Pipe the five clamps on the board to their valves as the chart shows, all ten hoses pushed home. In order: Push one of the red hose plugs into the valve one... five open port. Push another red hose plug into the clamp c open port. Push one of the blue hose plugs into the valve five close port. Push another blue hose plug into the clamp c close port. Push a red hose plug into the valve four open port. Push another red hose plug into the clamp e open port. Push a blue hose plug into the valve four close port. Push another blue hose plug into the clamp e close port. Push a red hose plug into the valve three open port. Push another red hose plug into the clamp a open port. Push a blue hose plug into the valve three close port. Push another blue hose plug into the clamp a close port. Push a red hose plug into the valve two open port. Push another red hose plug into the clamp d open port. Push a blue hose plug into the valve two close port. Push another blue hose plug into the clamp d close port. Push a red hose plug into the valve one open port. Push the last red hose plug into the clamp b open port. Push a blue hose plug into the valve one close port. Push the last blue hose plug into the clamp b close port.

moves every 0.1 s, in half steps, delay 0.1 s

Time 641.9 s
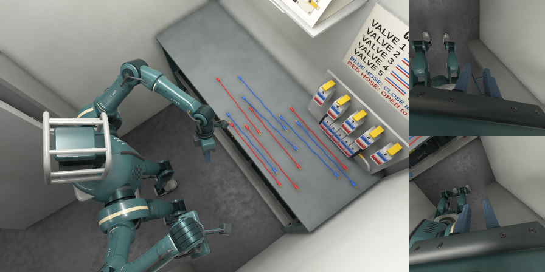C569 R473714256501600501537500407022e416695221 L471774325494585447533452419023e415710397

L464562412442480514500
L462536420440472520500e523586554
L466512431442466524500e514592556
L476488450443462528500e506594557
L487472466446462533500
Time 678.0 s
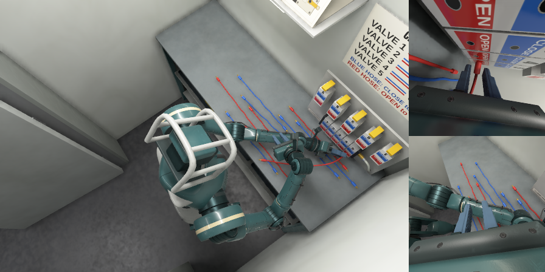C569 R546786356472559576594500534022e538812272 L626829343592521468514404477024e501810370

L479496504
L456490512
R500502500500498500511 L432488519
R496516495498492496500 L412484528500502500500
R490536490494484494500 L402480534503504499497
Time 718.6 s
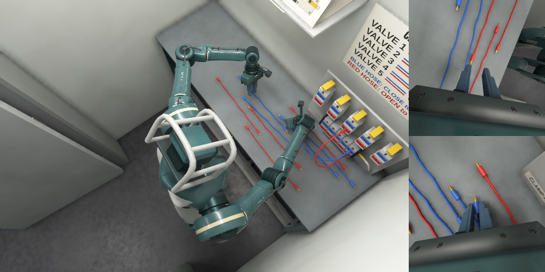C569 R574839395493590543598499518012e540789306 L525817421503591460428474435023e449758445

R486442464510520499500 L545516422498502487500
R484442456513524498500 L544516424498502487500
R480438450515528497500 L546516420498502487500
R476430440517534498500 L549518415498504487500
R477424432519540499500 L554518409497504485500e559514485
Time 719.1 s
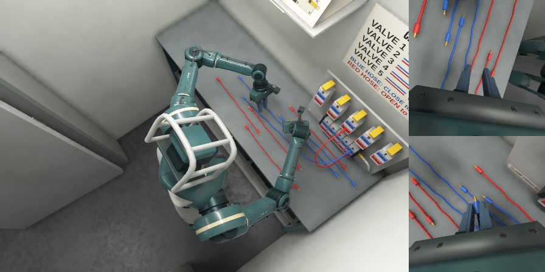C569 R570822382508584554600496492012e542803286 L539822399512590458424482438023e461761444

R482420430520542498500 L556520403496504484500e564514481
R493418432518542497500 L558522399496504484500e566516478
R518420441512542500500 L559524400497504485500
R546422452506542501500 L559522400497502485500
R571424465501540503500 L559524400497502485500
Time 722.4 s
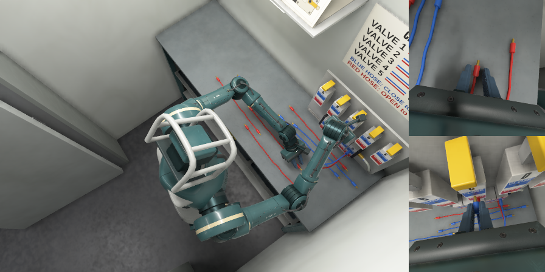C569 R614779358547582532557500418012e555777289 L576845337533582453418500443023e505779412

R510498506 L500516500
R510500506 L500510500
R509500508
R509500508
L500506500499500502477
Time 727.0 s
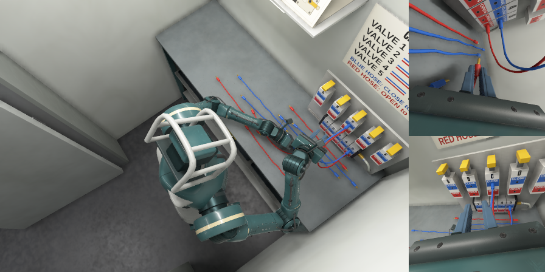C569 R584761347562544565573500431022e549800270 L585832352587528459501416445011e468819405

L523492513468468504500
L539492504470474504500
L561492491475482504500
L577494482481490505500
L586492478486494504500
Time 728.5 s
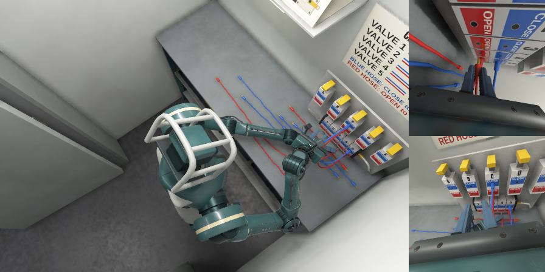C569 R584761347562544565573500431022e549800270 L616829349593521471515404477012e491816381

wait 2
L505500503
L510502506
L511502509
L509500508
L510500506
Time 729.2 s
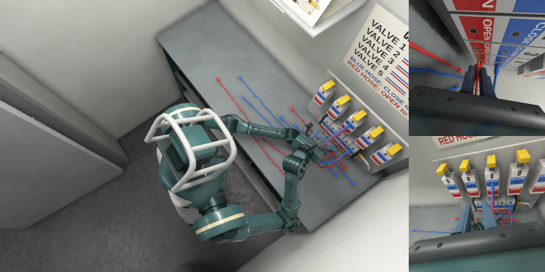C569 R584761347562544565573500431022e549800270 L618829350593521471515404477012e494814383

L512500507
R495504501500496500500 L513498510
R489508503498490499500 L517500514
R481516505497482501500 L519500515
R472522509496474502500 L520500518
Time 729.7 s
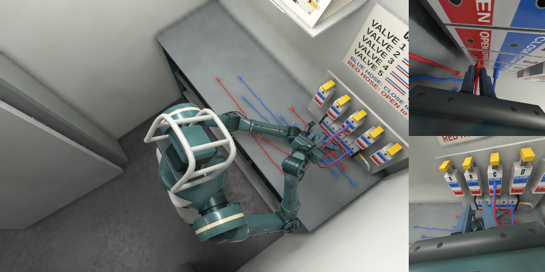C569 R581763348557545569578499437022e548801268 L620829352593522470515404477012e497811386

R466526511495470501500 L520500518
R465528510495468501500
R459528511495466501500 L504500505
R459530511495464501500 L498500499
R459528511495464501500 L498500496
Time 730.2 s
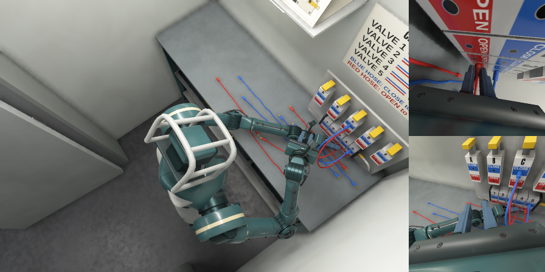C569 R571770351532549581593498464022e546805263 L621829352593522471515404477012e497811385

R458528508495464501500
R458528508495466501500 L497500498
R458528508493466500500
R456528509493464500500
R456528509495464501500
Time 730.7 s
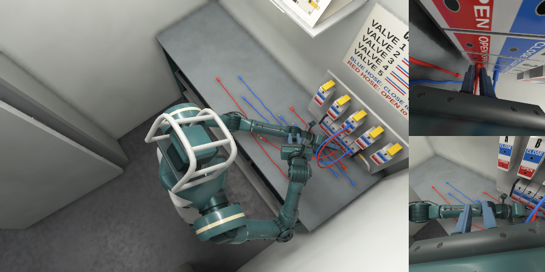C569 R559778353504554584600497497022e545806260 L621829352593521471515404477011e497811384

R457528510495466501500e495508509
R458526508495466501500e496506511
R459524507495468501500
R467520506495472501500
R474516506496480500500
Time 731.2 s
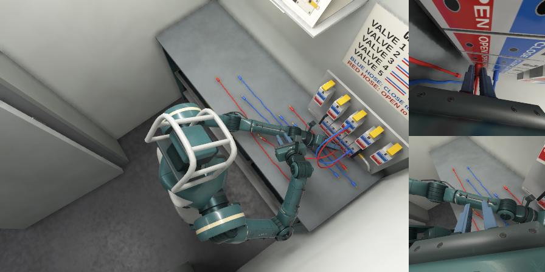C569 R548785355477558578596500528022e544807262 L621829352593521471515404477011e497811384

R482510503497488501500
R493504500500494500500
R498502499500498500500
R500500500
hold
L497500498500500500512
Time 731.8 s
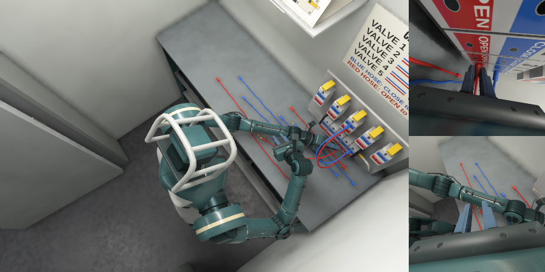C569 R546787355473559576594500534022e544807263 L621829352593521471515404477011e497811384

hold
hold
hold
L498500499
L488498500
L477496503
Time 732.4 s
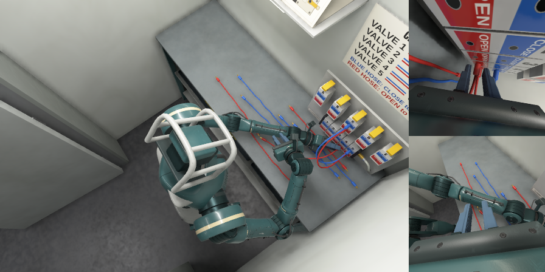C569 R546787356473559576594500534022e544807263 L620829352593521471515404477023e495813384

L455492511
L432486519e435540521
L412482526502502501500
R499504502498498499500 L401480533504504500500
R496526507495490497500 L402482543510510499500
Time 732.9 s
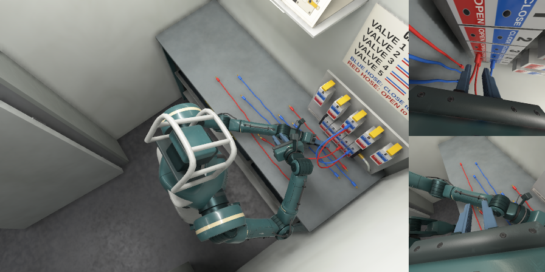C569 R546787356473559576594500534022e544807263 L602826356593522471516404476023e476823390

R491552516492480493500 L411486551518516497500
R488582525487470490500 L427494560527524497500
R485600531482462487500 L438498564533530498500
R485598531482462487500 L447500564533530498500
R485590526485466487500 L453502563532528497500
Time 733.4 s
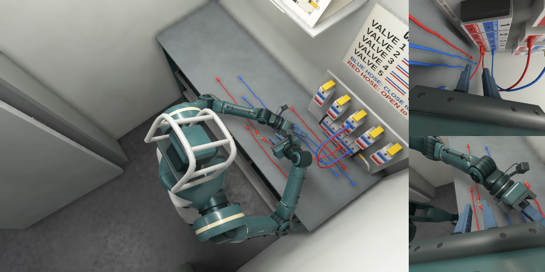C569 R543806361460569560582498557022e543807269 L581823371587529459507412453023e463807423

R486586524486470488500 L455502562530526496500
R486584524487472490500 L457502563529524498500e474426554
R488582525487474490500 L458500561529524498500
R489574524489478491500 L453500563532528497500
R490564522492484493500 L448500571536532498500
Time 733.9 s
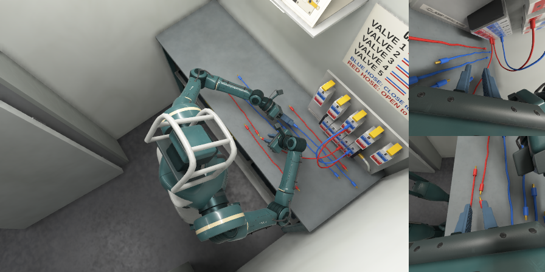C569 R539830369453580538563499578022e542806280 L568824388576541449491429430023e454789437

R495542513496490495500 L449502570536532498500
R497516505 L452502564532528496500
L462502550525522496500
L475502532517516498500
L487502518509508500500
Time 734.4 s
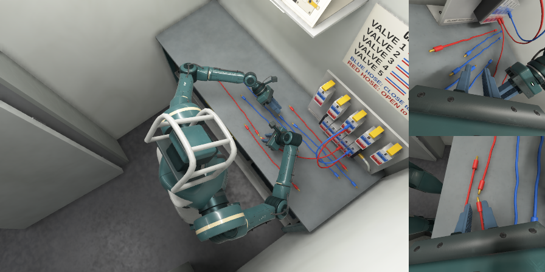C569 R538837371453582533557500582022e541806283 L555824404563554445470451418023e446784440

hold
hold
hold
hold
R501514503500502500500
R501530505500504500500
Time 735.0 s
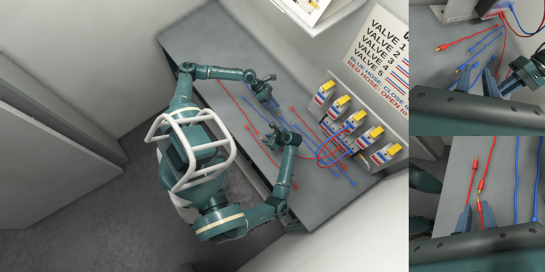C569 R538838371454582533558500581022e541806283 L554824406562556445469453417023e446783440

R500532504499504502500
R498526503
R499522502
R500518500
R500512500
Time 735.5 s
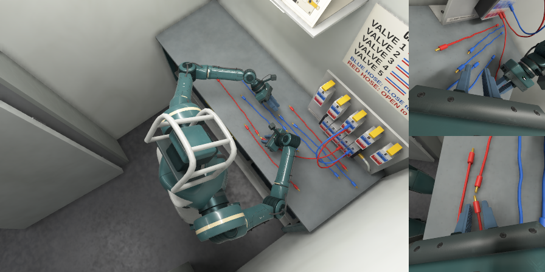C569 R538845372453582534559501580021e539808283 L554824406562556445469453417023e446783440

hold
hold
R500506500500500500479
hold
hold
R500506500
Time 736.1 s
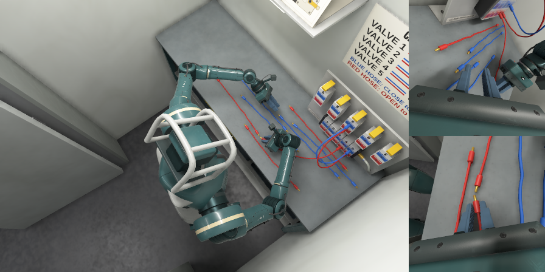C569 R538845372453582534559500580012e539808283 L554824405562556445469453417023e446783440

hold
hold
R500496500
R503484499500502500500
R506462497503508499500
R510448494506516501500 L501500498503502499500
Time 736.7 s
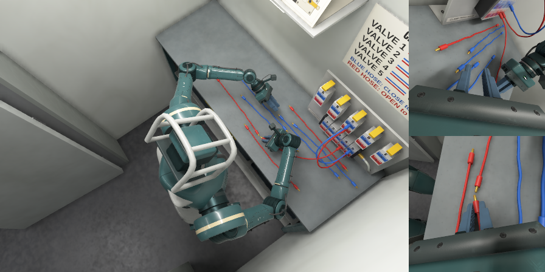C569 R538841372455581536562499579012e540808281 L554824406562556445469453417023e446783440

R518442489511528504500 L506502485507508500500
R525440484517538507500 L513504469513516498500
R532440481520544509500 L525508445522526494500
R534442480520546509500 L530512427531534495500e570512487
R534444480521548507500 L534512420533538494500e582510482
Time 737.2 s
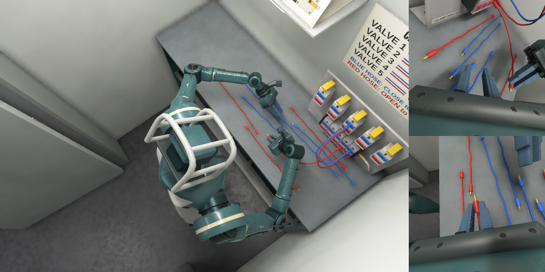C569 R546825367468572562586494551012e538812268 L559826394553564444452468419023e457786438

R533444479521548507500e472526456 L535514419533540494500e586510475
R533442478520548509500 L536516417533540494500
R535442479520548509500 L536518417533538494500
R535442479521548507500 L538532413530534496500
R533442478519550506500 L539542412523528497500
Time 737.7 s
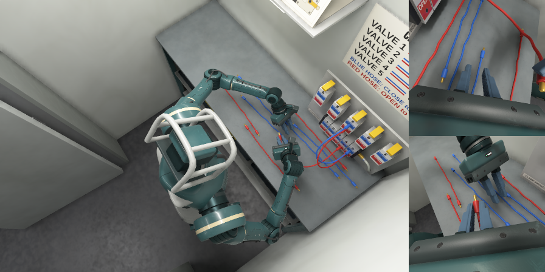C569 R555809361497556583600496506012e531818257 L570832371536578449423494436023e481789428

R533442478519550506500 L531540426515518497500
R533442479521548507500 L522530450511510497500
R533442479521548507500 L511514476
R535444479519548506500e468520532 L504504493
R540448474515548506500 L500500500500500500500
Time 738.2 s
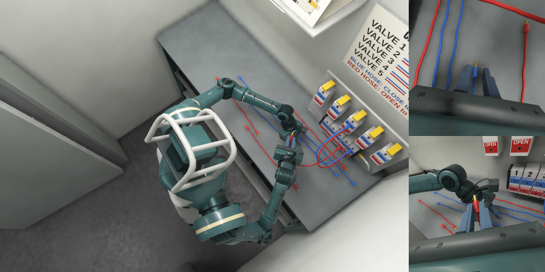C569 R565793355534541585592506461012e523823260 L575838359532582453417501444023e491791420

R547456467509546508500
R563468455497540505500
R579482446484536504500
R596496437471532506500
R605504429462528506500
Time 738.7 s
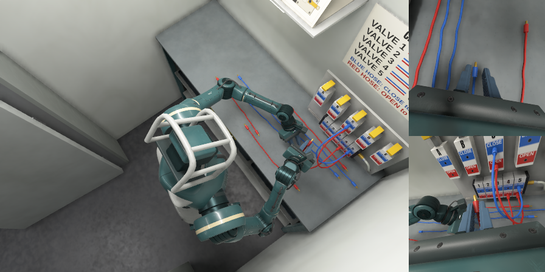C569 R584786342560549563570505429012e530819266 L575838359532582453417501444023e491791420

R608508424459526507500
R608508424459526507500
R607508430461526508500
R606508436466522508500
R605510454474512513500
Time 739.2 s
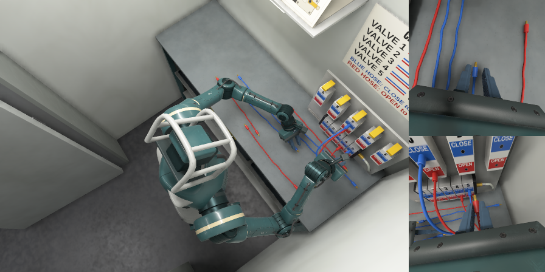C569 R614788323567570526552481417012e547803265 L575838360532582453417501444023e491791420

R597512475486504517500
R580512497497498517500
R559510513504494516500
R537508516506494510500
R521504512
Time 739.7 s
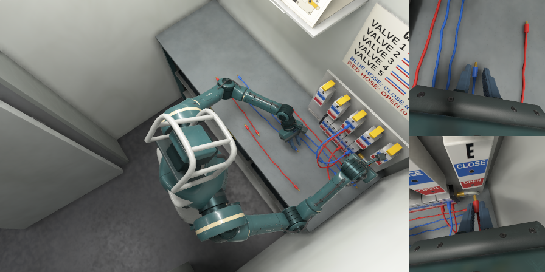C569 R634790321555580523556486418012e555790270 L575838360532582453417501444023e491791420

hold
R500502504500498500500
hold
hold
R502500501
hold
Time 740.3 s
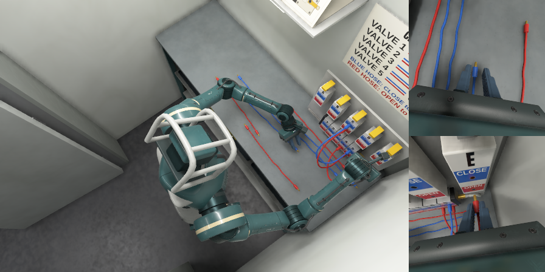C569 R635791322555580524557486419012e556789271 L575838359532582453417500444023e491791420

R500500500
hold
hold
R505500503 L499514502500490500500
R510500506 L499526502499482502500
R511500509 L499530502499486502500
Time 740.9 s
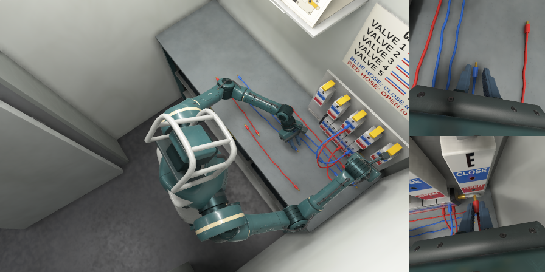C569 R636791322555580524557486419012e556788271 L575840360534582454420500440023e490793420

R509500508 L500530500500492500500
R510500506 L500526500
R512498507 L500520500
R515500511 L500512500
R518502513 L500506500500500500477
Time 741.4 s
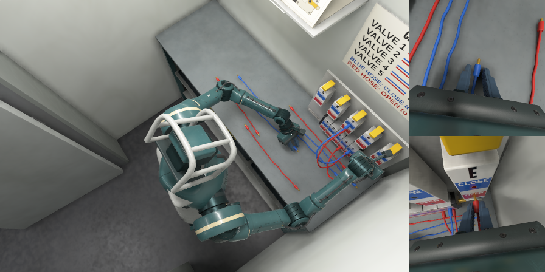C569 R638791324554581524556486419012e557785274 L575846360537582456423500436023e489795419

R520502514
R522502515
R522502515 L503506502
R513502510
R505502503
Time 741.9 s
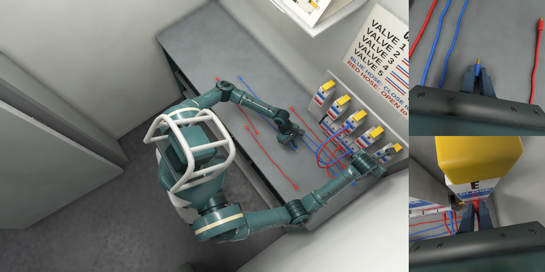C569 R640791325553581523556486419012e557783276 L574846359537582456423500436012e489795419

R498502499
R497502498
hold
hold
R497500501499500502513
